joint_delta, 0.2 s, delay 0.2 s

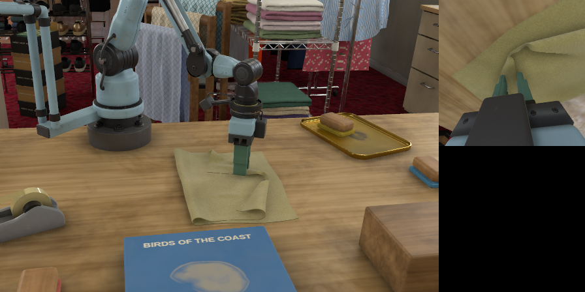R joints -4 24 145 0 90 -17, 344 22 20, 0 0 -100, 36 -93 0, 24. Camera 808 -797 495, -49 77 -41, 83 55 4

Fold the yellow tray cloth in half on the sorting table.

R500511512500500499500
